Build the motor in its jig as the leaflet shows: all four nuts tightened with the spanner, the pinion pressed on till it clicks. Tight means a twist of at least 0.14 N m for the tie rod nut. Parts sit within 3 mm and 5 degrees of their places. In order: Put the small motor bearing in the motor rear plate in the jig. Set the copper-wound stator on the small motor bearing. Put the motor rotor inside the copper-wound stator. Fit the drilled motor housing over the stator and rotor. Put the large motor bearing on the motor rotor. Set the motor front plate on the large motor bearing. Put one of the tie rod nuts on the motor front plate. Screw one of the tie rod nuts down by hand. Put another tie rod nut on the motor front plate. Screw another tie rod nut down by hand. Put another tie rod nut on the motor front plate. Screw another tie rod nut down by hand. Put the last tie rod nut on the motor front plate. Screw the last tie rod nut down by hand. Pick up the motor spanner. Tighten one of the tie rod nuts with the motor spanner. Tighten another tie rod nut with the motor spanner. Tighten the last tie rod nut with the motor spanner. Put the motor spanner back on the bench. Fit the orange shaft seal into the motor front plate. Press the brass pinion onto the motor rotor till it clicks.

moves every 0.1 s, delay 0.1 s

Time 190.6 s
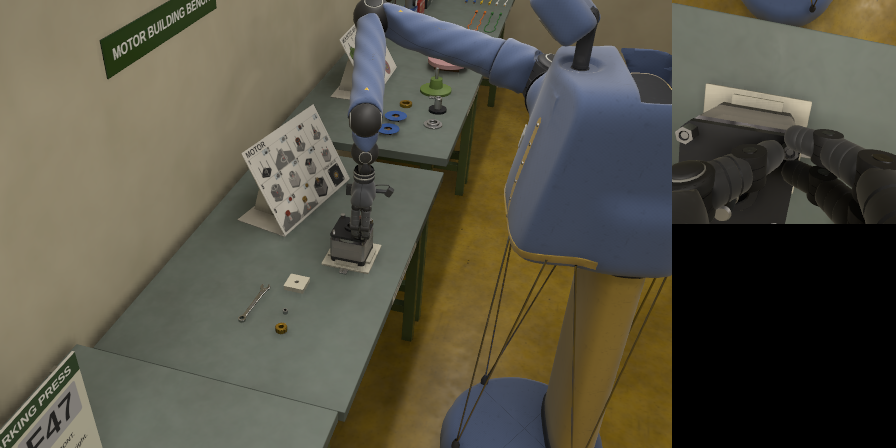C535 R519796676500600500471500404000t500488677i515510678m485509678e529668774

R501499497500548500500
R501499497500547500500
R501499498500532500500e501506505
R501499498500513500500
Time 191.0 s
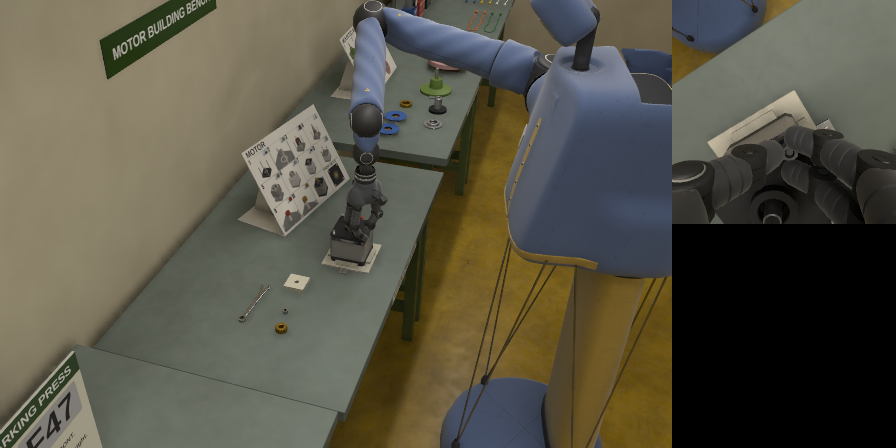C535 R520796675500600500415500447000t500488677i515509677m485509678e529672775

hold
R500499499
hold
R500498499500496500500t500503499i500500499m500499500
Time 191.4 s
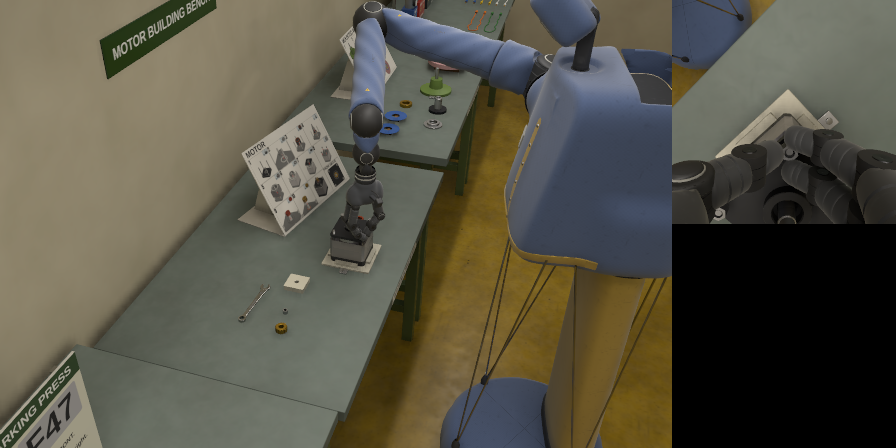C535 R520796675500600500409500458000t500488677i515509677m485509678e529672775

R500497499500492500500t500499499i500503500m500503500
R500497499500478500500t500496500i500505501m500506501
R500498500500462501500t500496500i500505501e502494501
R500499500500454501500m500504500
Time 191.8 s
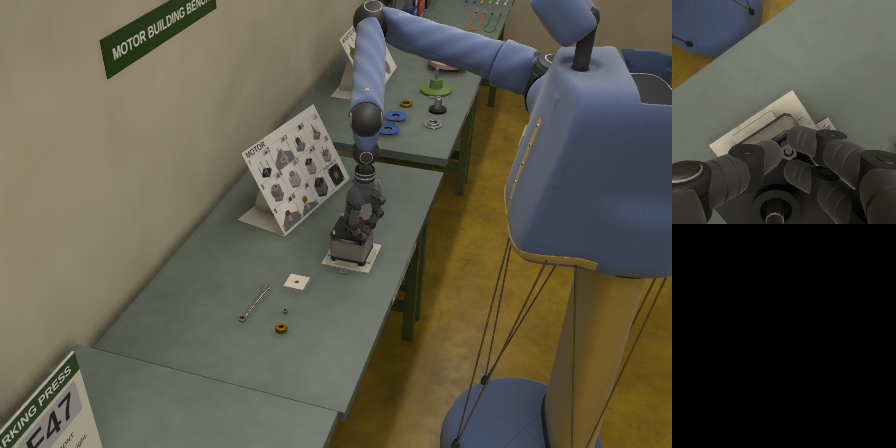C535 R519796675500600500422500438004t500486676i515513678m485512678e529671775

R500498500501452500500
R499498499501452500500e501491500
R499499499500452500500
R500499499500452500500
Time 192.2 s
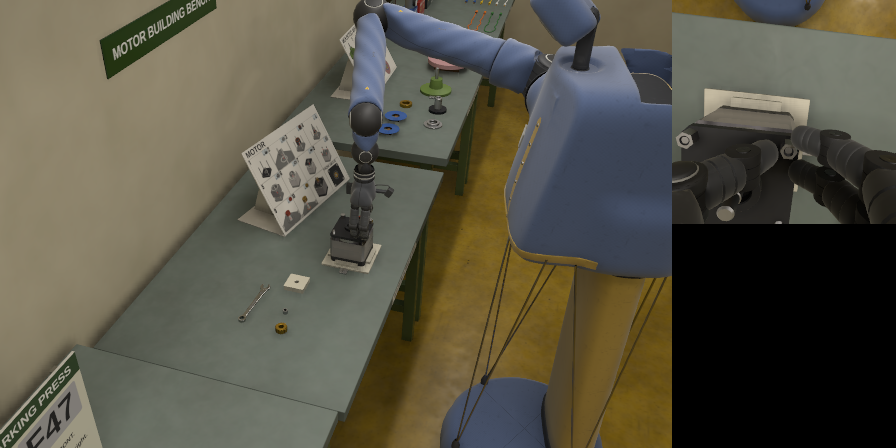C535 R519796676500600500481500402009t500484677i515515678m485515678e529668774

R500499499501452501500e501491499
R499498498501452501500
R499498498501452500500
R500499498500452500500e501493498
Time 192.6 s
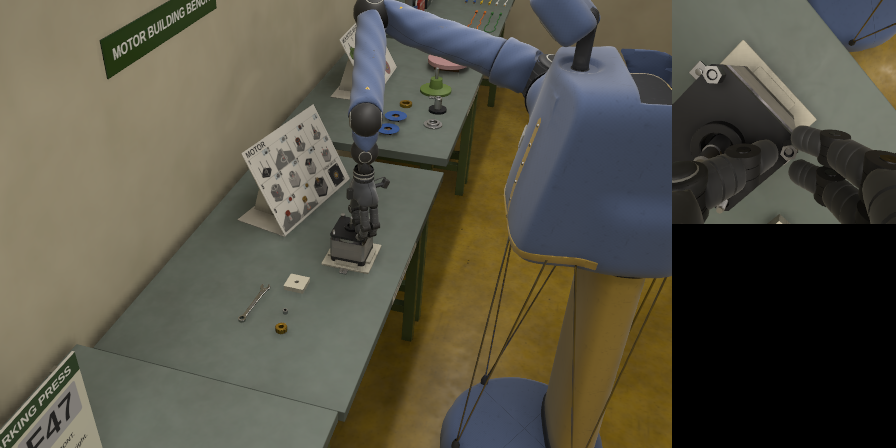C535 R518796675500600500550500413009t500484677i515515678m485515678e529664772

R500499498500452500500
R500499498500452501500
R500499497500452501500e501492497
R501499497501452500500
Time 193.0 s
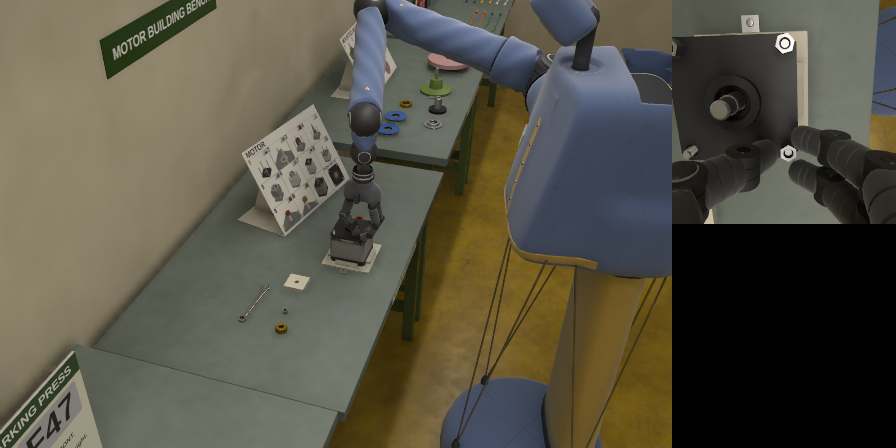C535 R518796675500600500591500459009t500484677i515515678m485515678e529661771

R501498497501451500500
R501499497500450500500e500493495
R501499498500450500500
R502499498500450501500e501490495
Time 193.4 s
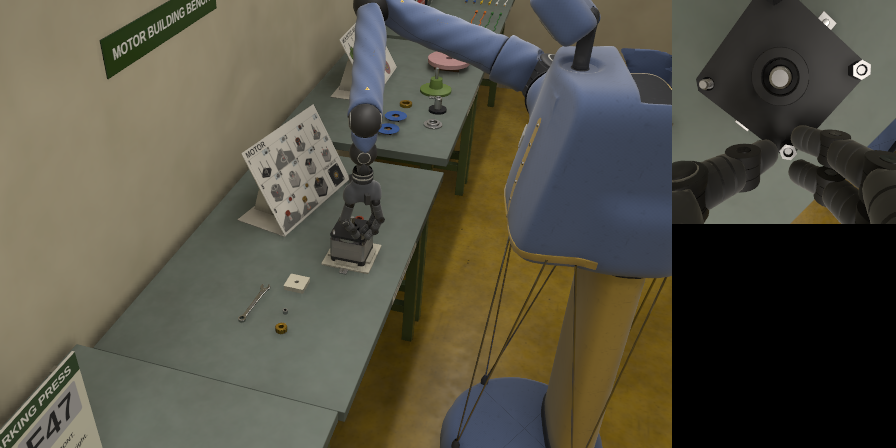C535 R518796674500600500592500539009t500484677i515515678m485515678e529656768

R502499498500450501500
R502498497500450501500
R503499498501450500500e501490496
R503499499501450500500
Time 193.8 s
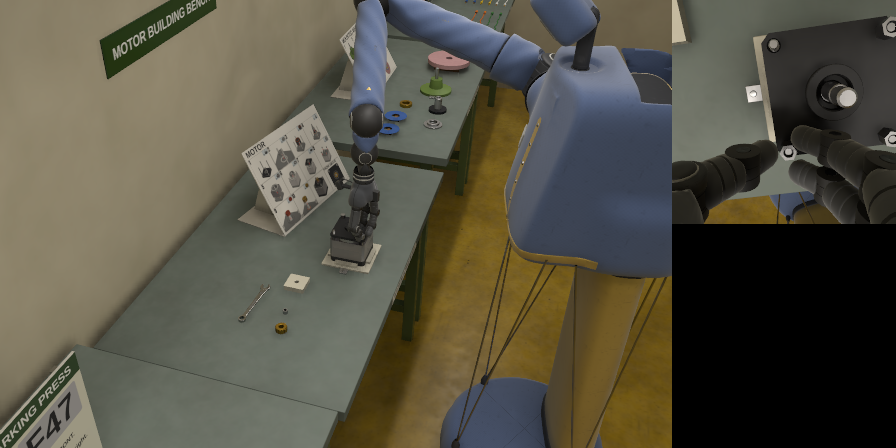C535 R518796674499600500541501591009t500484677i515515678m485515678e529652765

R502498499501450500500
R502498499500451500500e502491497
R503499499500451500500
R503499499500452500500
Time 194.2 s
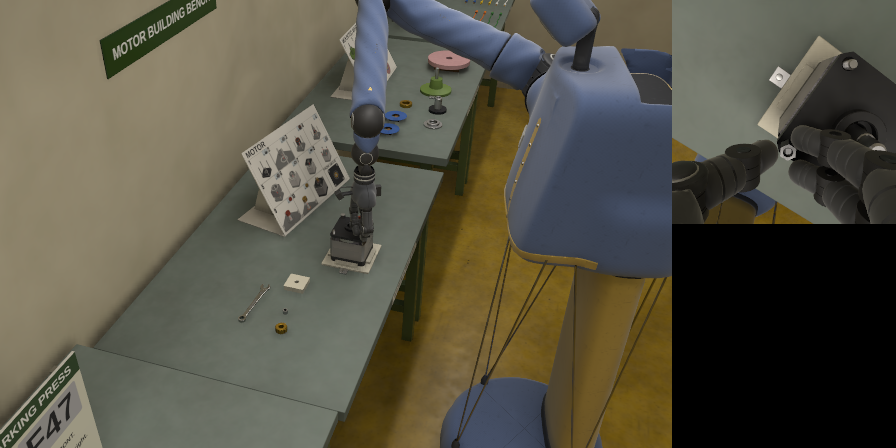C535 R519796674500600500469500595009t500484677i515515678m485515678e529647762

R502500500500452500500e502491496
R501500500500452501500
R501500500500458501500
R501500500500476500500
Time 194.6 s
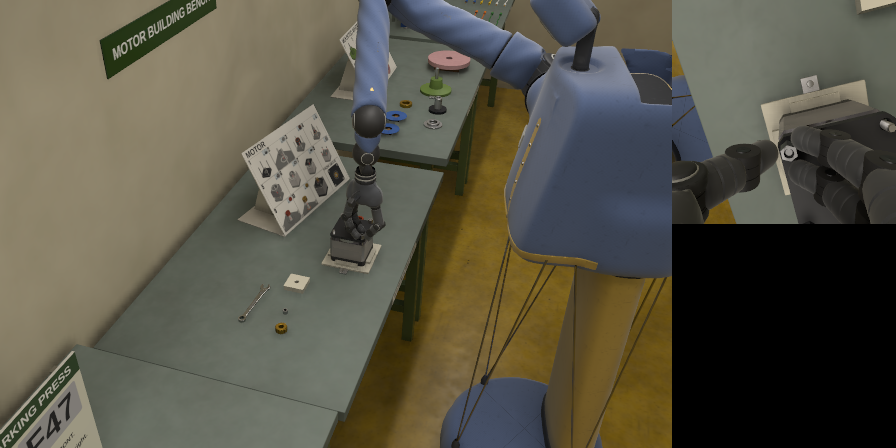C535 R520796674499600500415500552009t500484677i515515678m485515678e530643759

R501499499
hold
hold
R501499498501502500500t500505500i500495500m500496500
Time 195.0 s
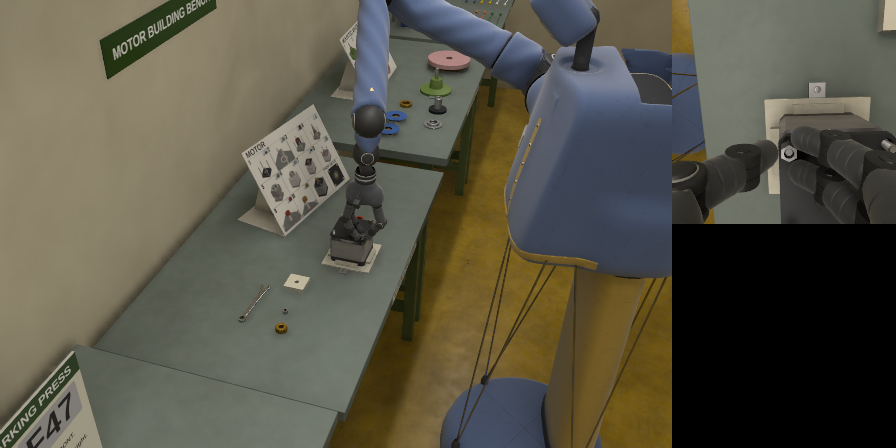C535 R520796674500600499408500540009t500484677i515515678m485515678e530642759

R500499498501507500500
R500499498500523500500t500505500i500495500m500496500e499505504
R500499499500539500500t500501500i500495500m500495500
R499499499500547500500t500502499i500499500m500499500
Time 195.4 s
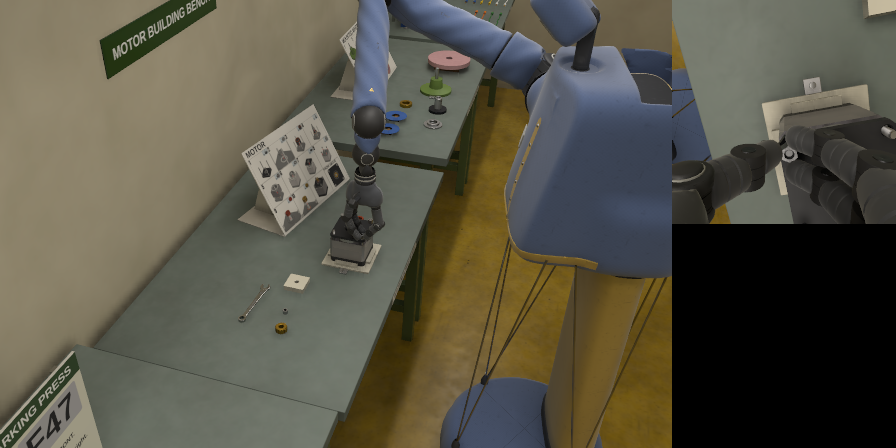C535 R519796674500600500420500560001t500487677i515510678m485512678e530643759

R499499498500548500500t500505498i500498499m500498499e499512509
R499499498500548500500
R499499498500549500500e499511508
R499499499500549500500i500499499
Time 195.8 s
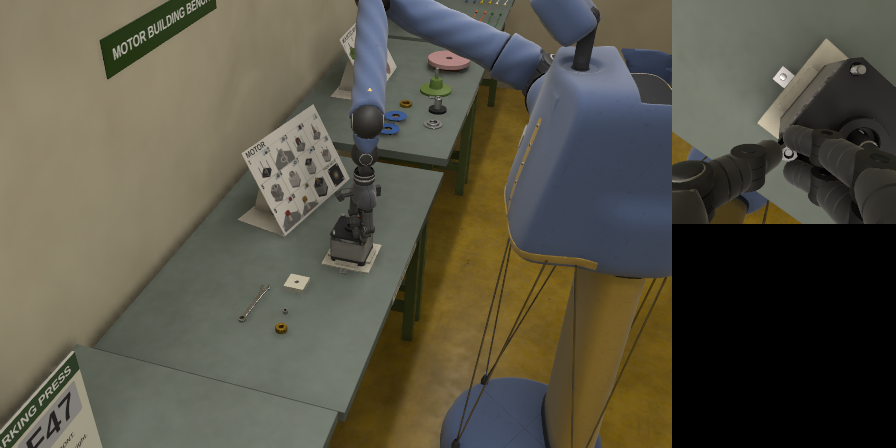C535 R519796674500600500480500598000t500487677i515509678m485511678e529647762

R500499500500548500500e500511508
R500499500500548500500
R500499500500548500500
R500499500500548500500e500511508
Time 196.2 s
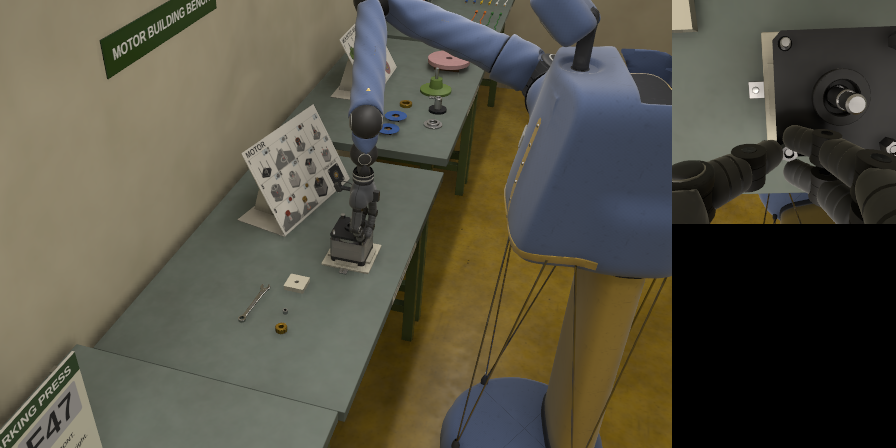C535 R518796674500600500549500587000t500488677i515508677m485511678e529652765

R500499501500548500500
R500499501500549500500
R501499501500549500500e500511507
R501499501500548500500
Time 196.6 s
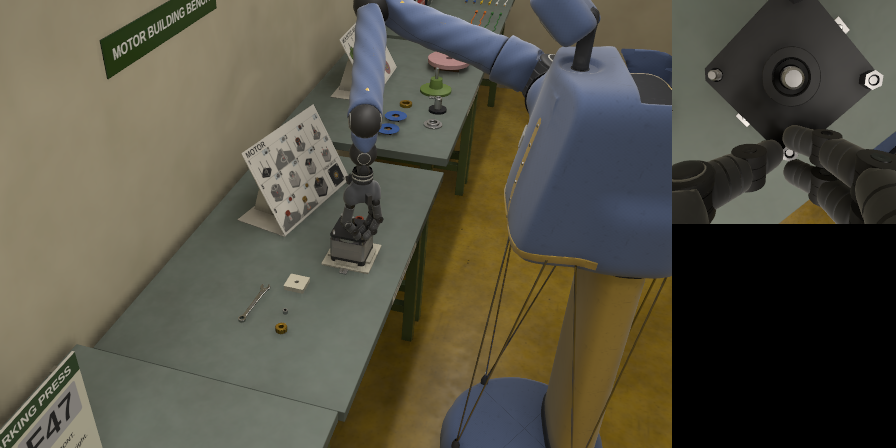C535 R518796674500600499594501533000t500488677i515508677m485511678e529657768

R502499500500548500500e500510506
R502499500500548500500
R502499501500548499500e501510506
R502499500500548499500
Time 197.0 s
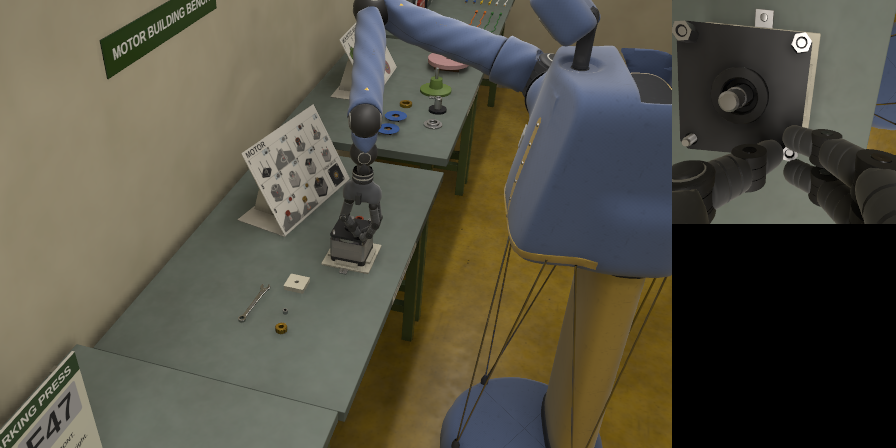C535 R518796675499600500593501463000t500488677i515508677m485511678e529660770

R502499500500548500500
R503499500500548500500e501509507
R503499499500549500500
R503499498500548500500
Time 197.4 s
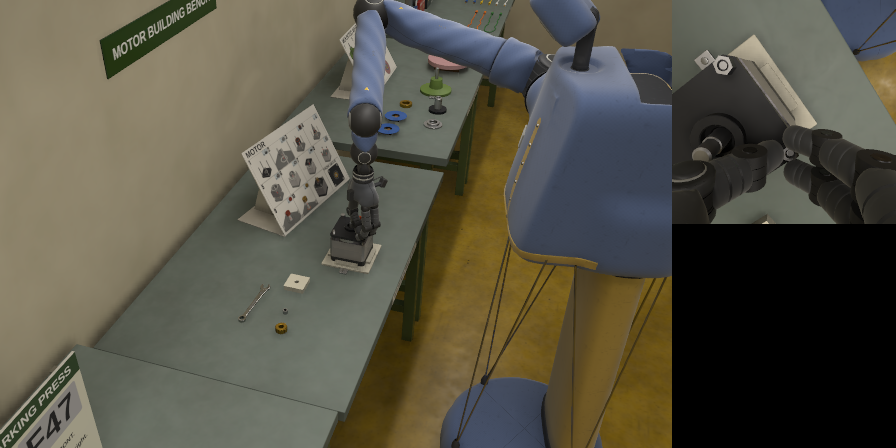C535 R518796676499600500545500411000t500488677i515508677m485511678e529664772

R503499498499548500500e501511506
R502499498499548500500
R502499498500548499500e500509504
R502499498500548499500
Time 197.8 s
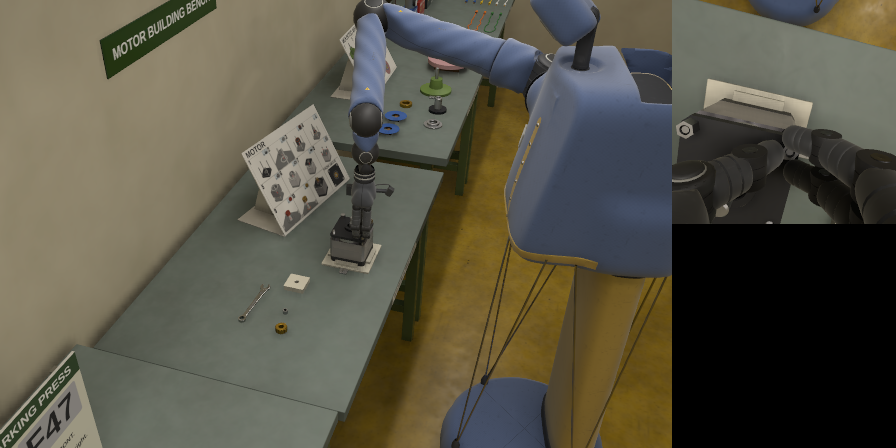C535 R519796676499600500476500403000t500488677i515508677m485511678e529668774

R502499497500548500500e500510503
R501499497500549500500
R501499497499546500500e501510503
R501500498499529500500
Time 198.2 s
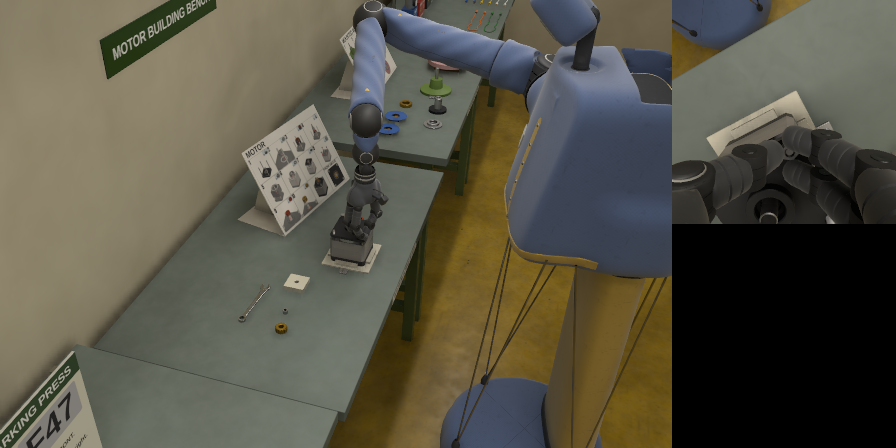C535 R519796675500600500423500436000t500488677i515508677m485510678e529672775

R500499498500510501500
hold
hold
R500498499500496500500t500504498i500499500m500499499
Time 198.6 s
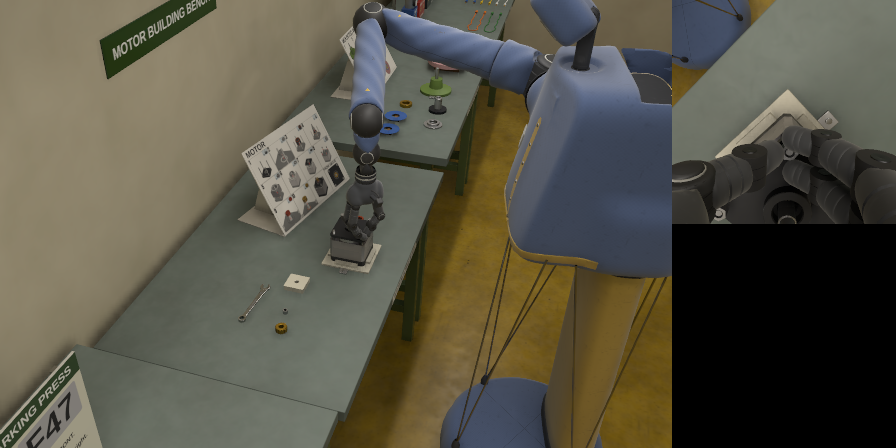C535 R520796675500600500409500458000t500488677i515508677m485510677e529673775

R499497499500489500500t500502499i500502501m500501500
R498497499500474500500t500497500i500506501m500504501
R498498500500460500500t500493500i500509501m500507501e502492501
R498499500500452501500
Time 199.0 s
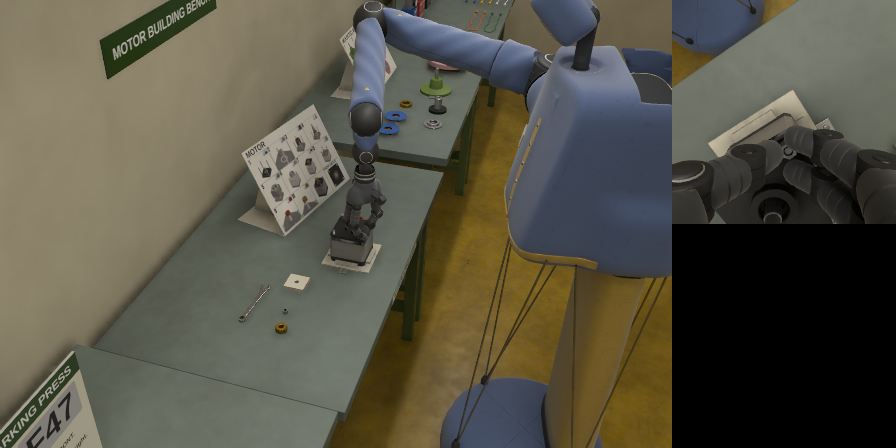C535 R519796675500600500424500435002t500487677i515511678m485512678e529672775

R498499499501451501500m500504500
R498498498501452500500e500492497
R498498497501452500500
R499499496500452500500e500492497
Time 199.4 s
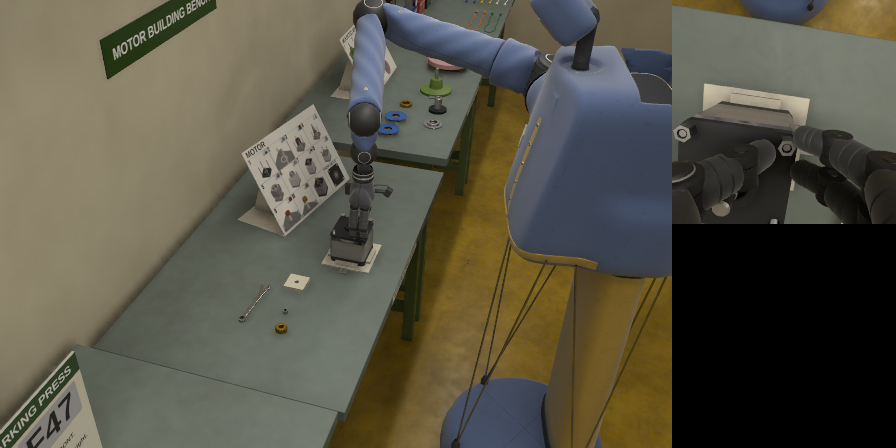C535 R518796675500600500485500401013t500482677i515517678m485517678e529668774

R500499496500452500500e500492497
R501498497500452501500e501492498
R501499498501452501500
R502499498501452500500e500492498
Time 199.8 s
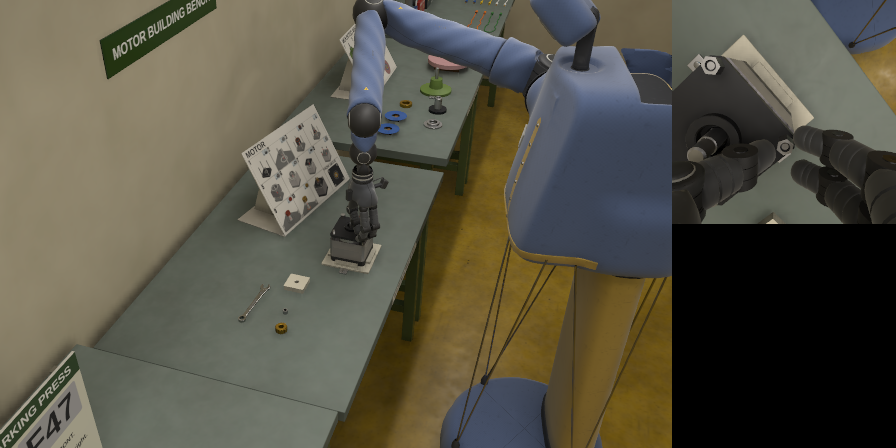C535 R518796674500600500554500416013t500482677i515517678m485517678e528664771

R502499497500452500500
R502498497500452500500e501492498
R502499498500452501500
R503499498500452501500e501492496
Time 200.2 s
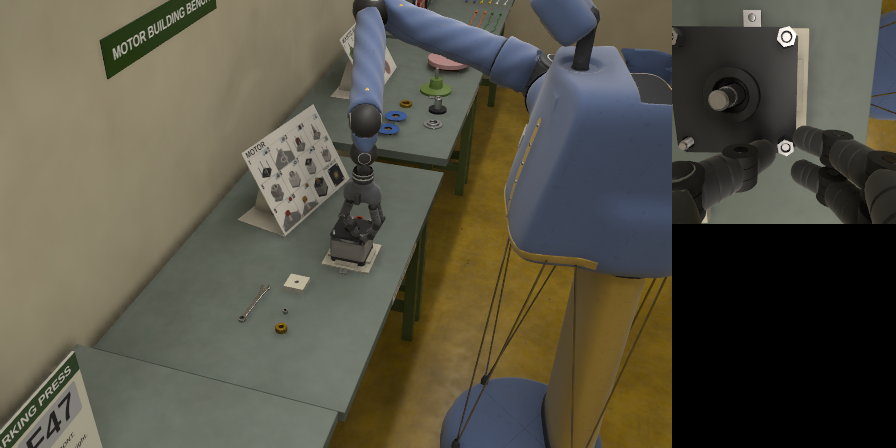C535 R518796674500600500596500471013t500482677i515517678m485517678e528660769

R503499499501452500500
R503498499501452500500
R502498499500452500500e502492498
R503499499500452500500
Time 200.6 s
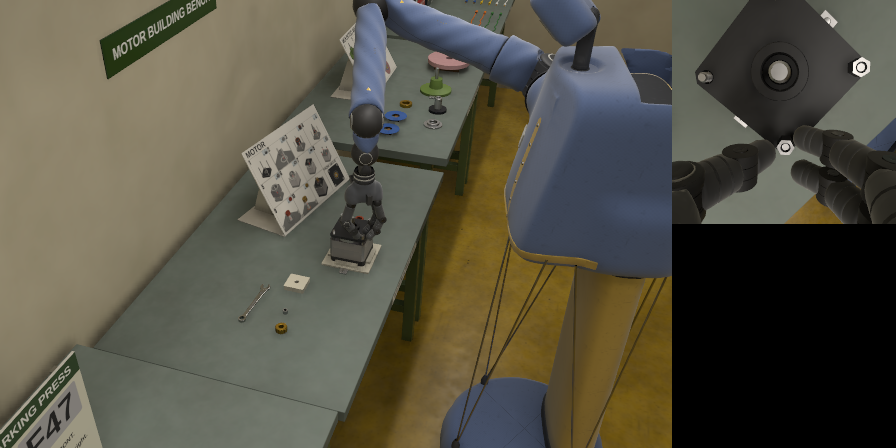C535 R519796674500600500591500541013t500482677i515517678m485517678e528656767

R503499500500452500500e502491497
R502499500500452501500
R502498500500452501500
R502499500501452500500e501492497
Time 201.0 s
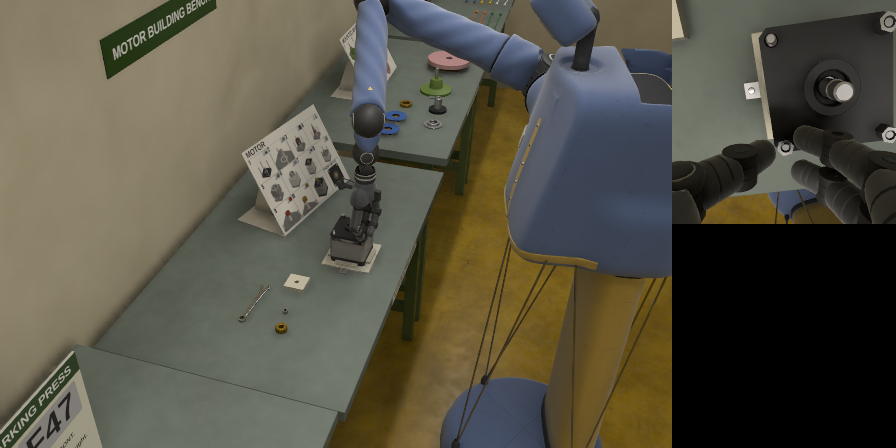C535 R519796674499600500541500591013t500482677i515517678m485517678e529652765

R501499500501452500500
R500500501500452500500e502491497
R501501501500452500500
R501500500500464501500
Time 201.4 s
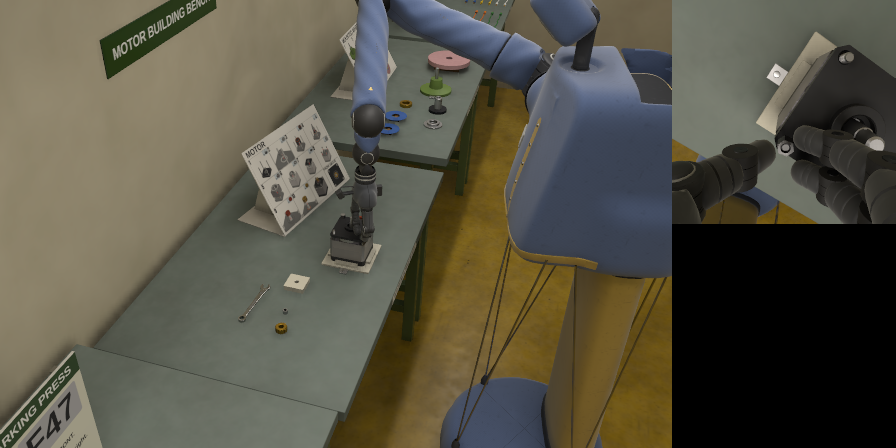C535 R520796675500600500480500598013t500482677i515517678m485517678e529648763

R501499500500483500500
hold
hold
R501499498t500501500i500499500
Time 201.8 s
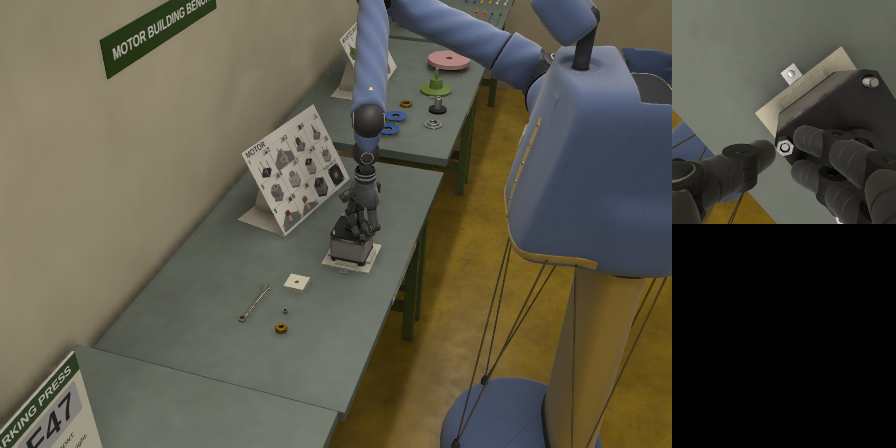C535 R520796675500600500450500586013t500482677i515517678m485517678e530646762

R501499498500502501500t500505500i500495500m500495500
R501500498500507501500
R501500498500523500500t500505500i500494500m500495500
R501499498500539499500t500499500i500498500m500495500e499509505
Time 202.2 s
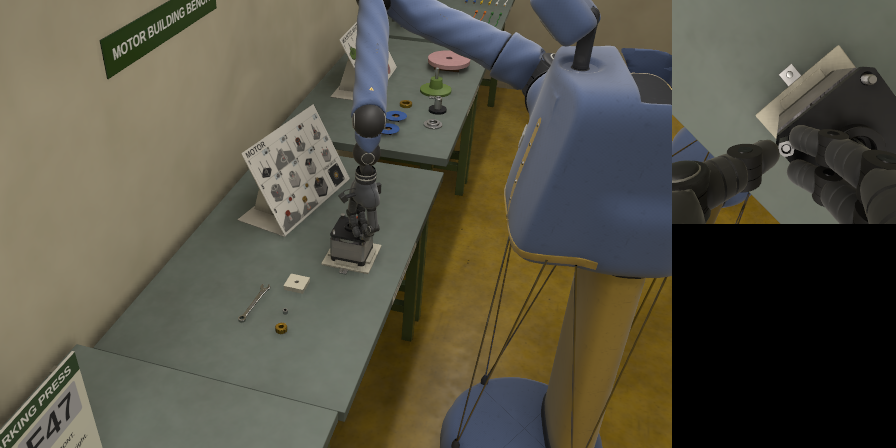C535 R520796675499600500457500590006t500485677i515513678m485513678e530647762

R501499498500547499500t500499500i500500499m500495500
R501500497500549500500m500495500e498512505
R501500497500549500500t500505498i500497499m500499499
R500499497500548500500t500508497i500493498m500499498e499511506
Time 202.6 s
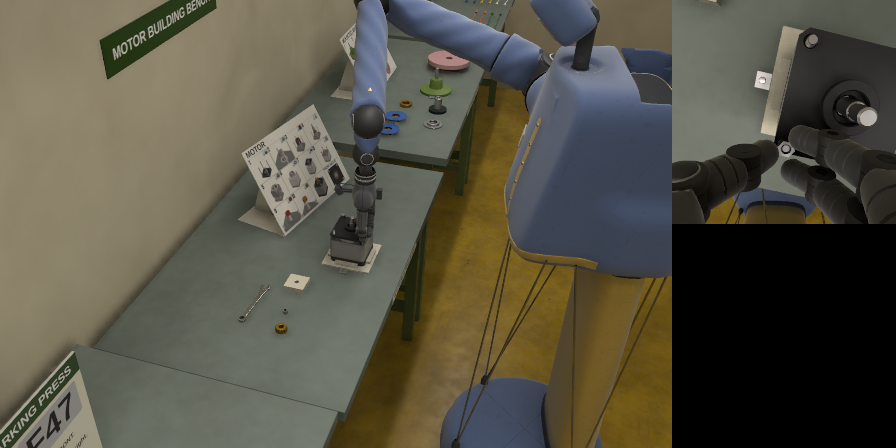C535 R519796674500600500525500597004t500484677i515513678m485508678e529651764

R500499497500548500500t500510497i500492498m500498498
R500499498500548500500e499511506
R500499499500549500500t500507497i500492497
R500499499500549500500e499512505
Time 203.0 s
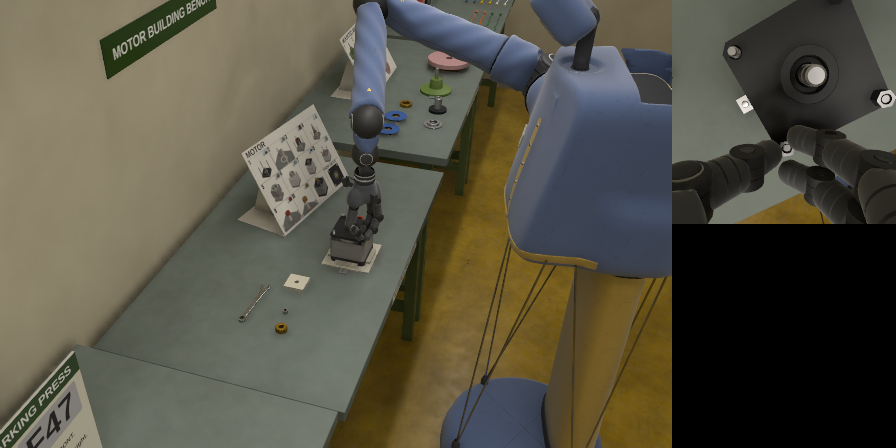C535 R519796673499600500583501556000t500487677i515512678m485506676e528655766

R500500499500548500500
R500499499500548500500e500510506
R500499499500549500500
R500499499500548499500e500511507
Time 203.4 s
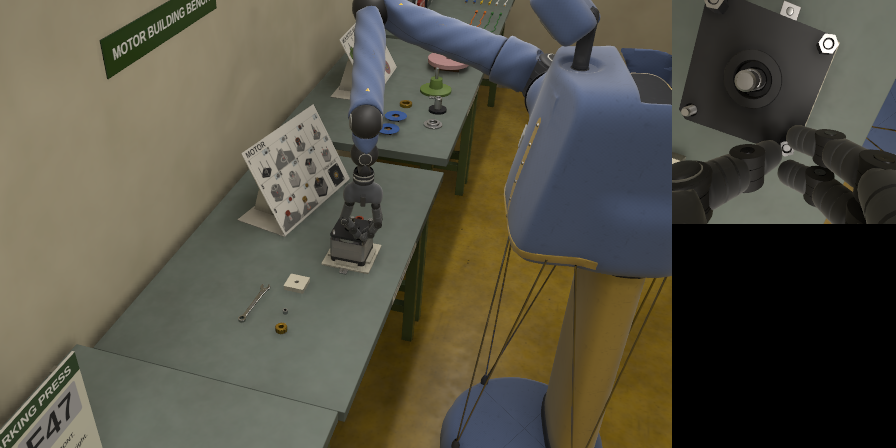C535 R518796674499600500600501497000t500487676i515511678m485506676e528659768

R500499499499548499500
R500500499499549500500e501511507
R500500500500548500500
R501499499500548500500
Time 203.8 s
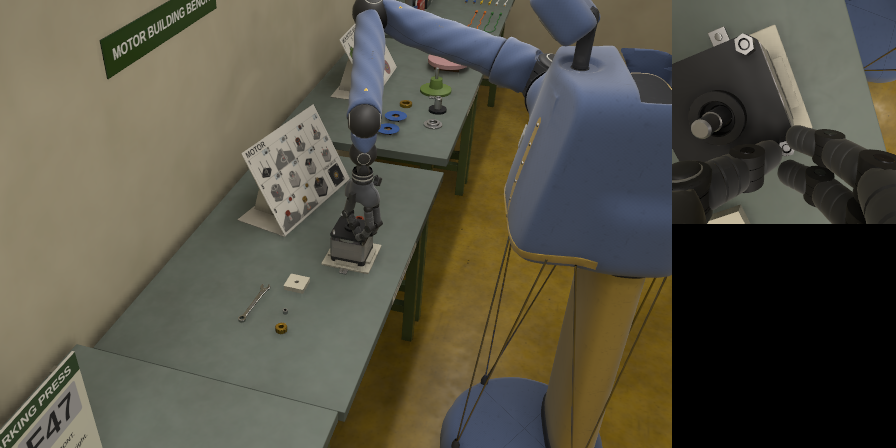C535 R518796674500600500567500425000t500487676i515511678m485506676e528663771

R501499499500549500500e501511507
R501500500500549500500
R501500500499549500500e502510507
R501499499499548500500
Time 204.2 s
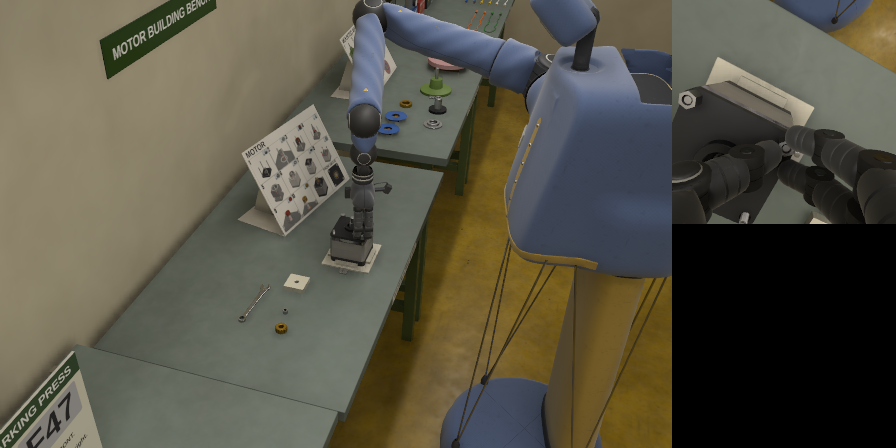C535 R518796675500600500501500400000t500487676i515510678m485506676e528667772

R501499499500548500500
R501500500500549500500t500505499i500496499m500501501e501510506
R501500499499549500500
R501500499499548500500e502510506
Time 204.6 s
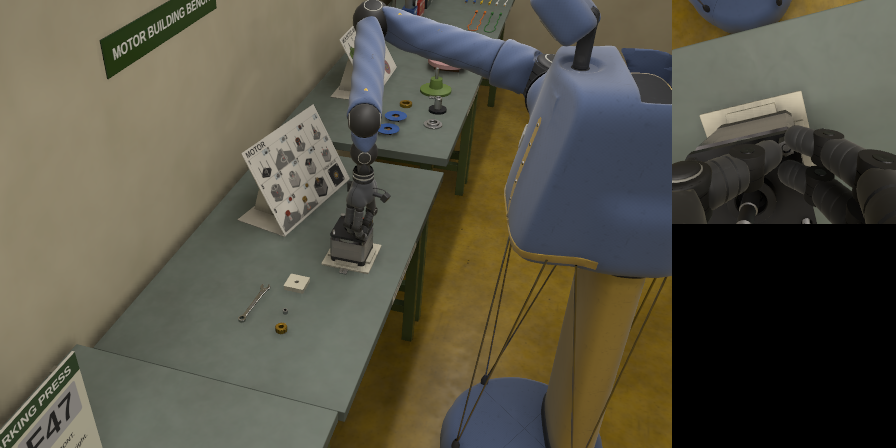C535 R518796675500600500434500424000t500487676i515510678m485506677e529671774

R501500499500536500500
R500500499500517500500
hold
hold
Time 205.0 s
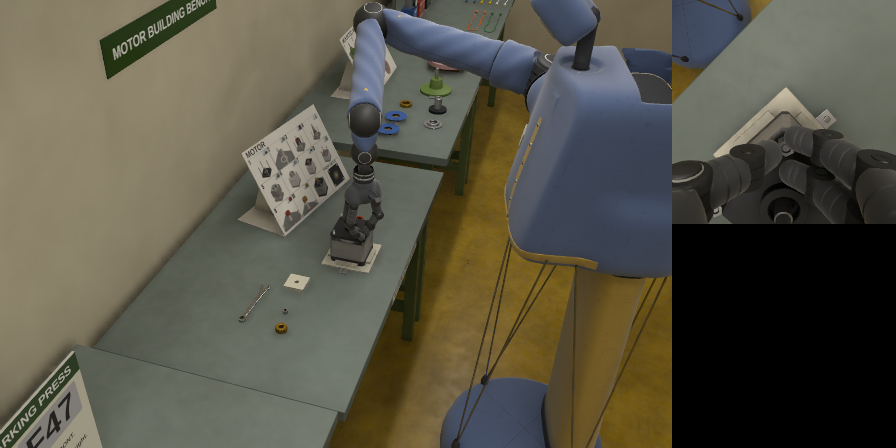C535 R519796675500600500409500458000t500487677i515509678m485507677e529673775

R500499499t500504498i500498499m500501500
R499497499t500502498i500500499m500503500
R498488497t500498500i500504500m500507501e502481497
R496478495t500495500i500507500m500508501e503465491
R491477488t500495501i500507501m500507501e500471487
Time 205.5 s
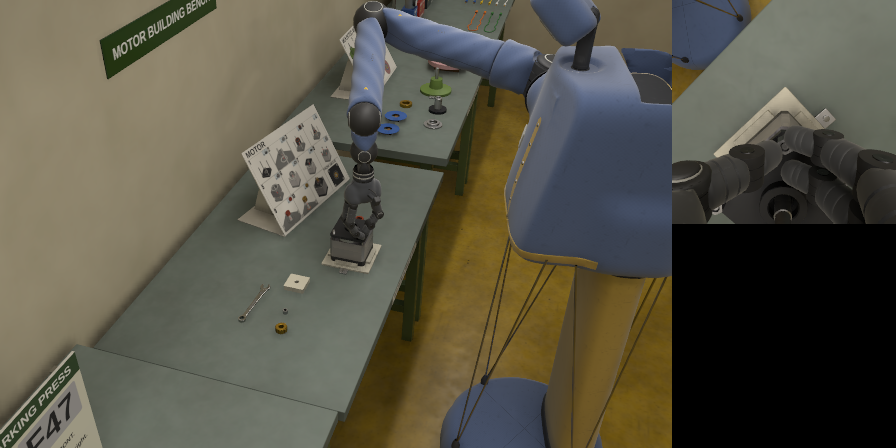C535 R518795676500600500409500458000t500487676i515509677m485509677e529670775

R484483481500497500500e495486483
R474493473500486500500e489495475
R468501468500473500500e486498469
R469507469500462500500e486500467
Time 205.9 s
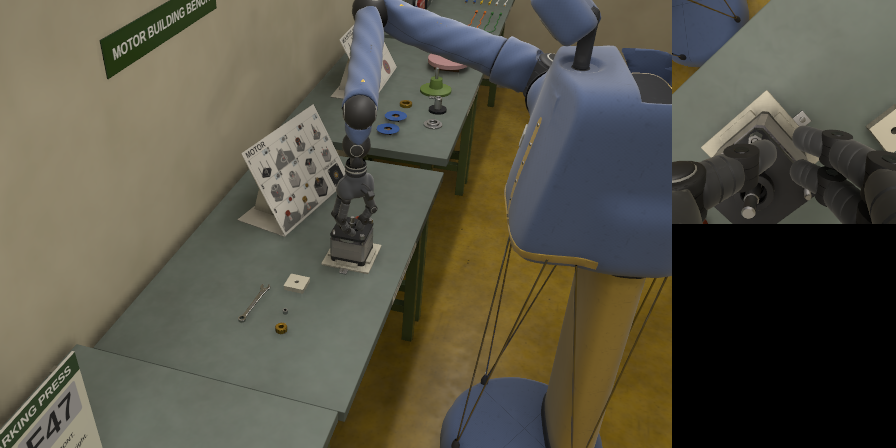C535 R511788668500600500413500450011t500482677i515516678m485516678e527661766

R474509473500456501500e488500469
R477511476500454502500e490498471
R477512476500453501500e490501471
R478511477500455501500e490509475
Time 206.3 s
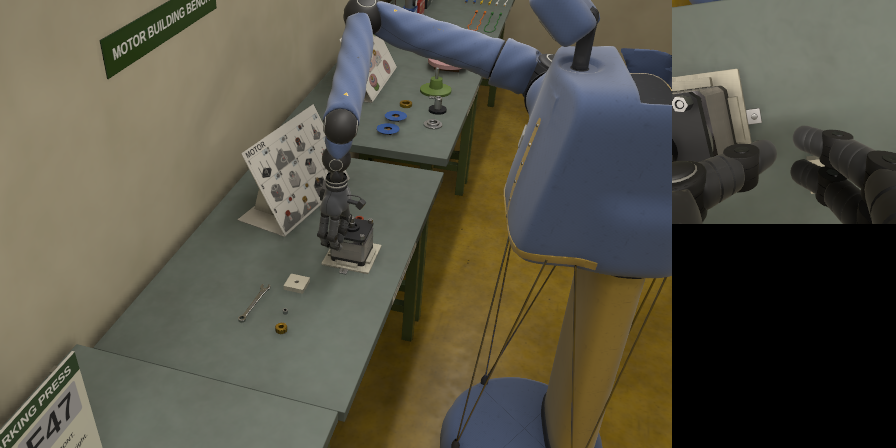C535 R498792656500600500458500409012t500482677i515517678m485517678e521660752

R479510478500457501500
R479511478500458501500
R478511477500456501500e493498468
R478512476500454501500e494496465
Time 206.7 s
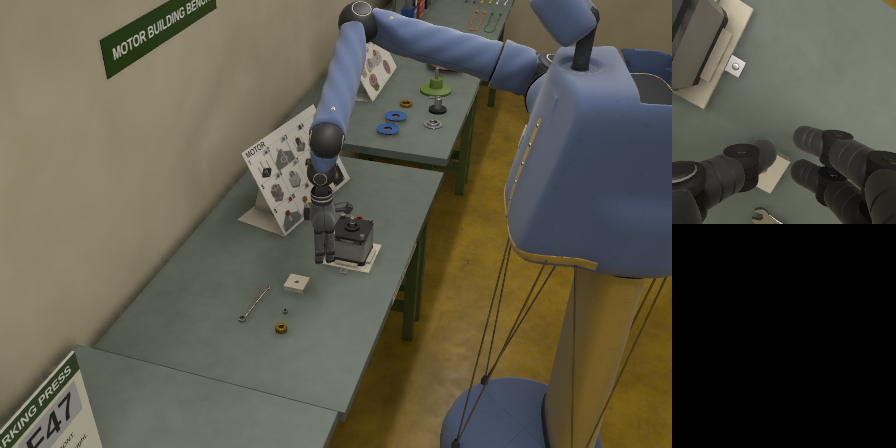C535 R489797647500600500522500402012t500482677i515517678m485517678e517662739

R477511476500454501500e495495464
R477511476500454501500e495498461
R476511476500454501500e497496462
R477512476499454501500e498497460
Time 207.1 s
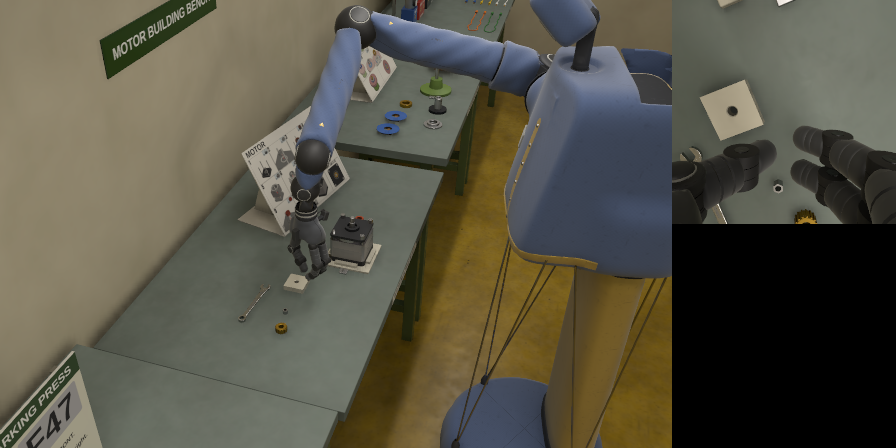C535 R478803637501600501578500438012t500482677i515517678m485517678e515659723

R479511478499457501500e499499462
R481509480500461501500e498506468
R483509482500466502500e495520481
R485510485500470502500e494526489
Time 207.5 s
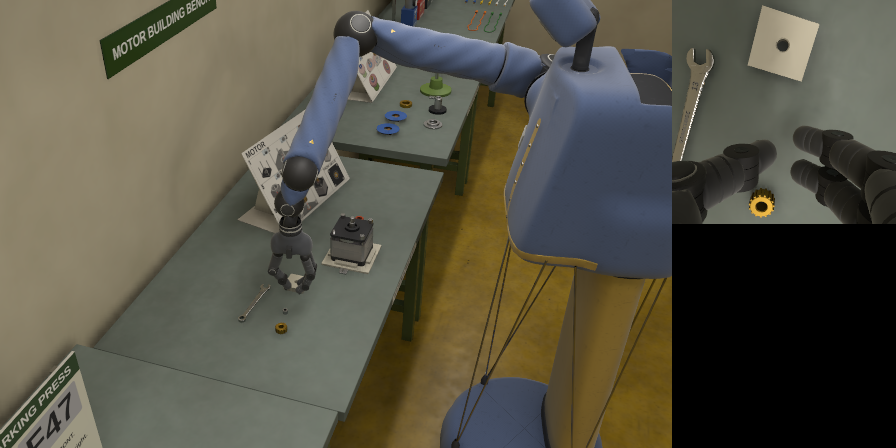C535 R469808628501600500600499497012t500482677i515517678m485517678e514658707

R489513488500475501500e494529491
R491513490500481501500e496522491
R495514493500489501500e497519493
R499511496500495501500e497518498
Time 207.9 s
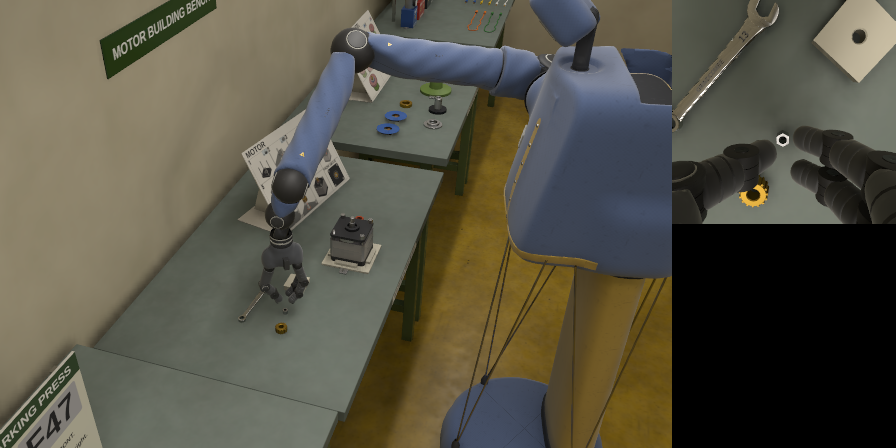C535 R463813623500600500594500534012t500482677i515517678m485517678e512668702

R501506499
hold
R501499499500500500500
hold
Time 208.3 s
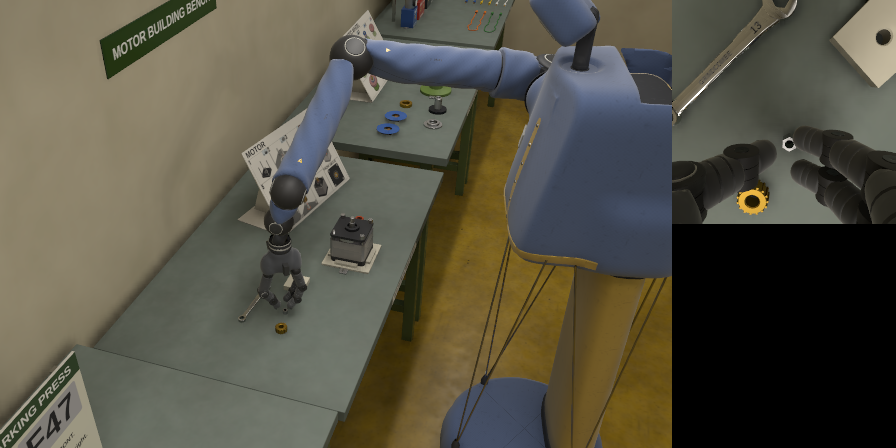C535 R462817622499600500592500539012t500482677i515517678m485517678e512672702

R501499499
R501501500
R502505499
R502509499
